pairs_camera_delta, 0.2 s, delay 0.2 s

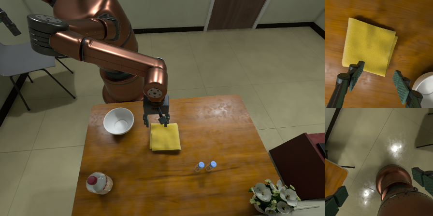R -619 -326 615, -1 54 84, -77 -54 34, 138. L -27 71 706, -2 55 83, -100 2 -4, 70. Camera 739, 1 -54 -84

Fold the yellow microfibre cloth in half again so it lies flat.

R: position x=+0 y=+0 z=+0 rotation rx=-0.1 ry=+0.0 rz=+0.0 | L: position x=-13 y=-3 z=+28 rotation rx=+0.3 ry=+0.1 rz=-0.1 grip=+1
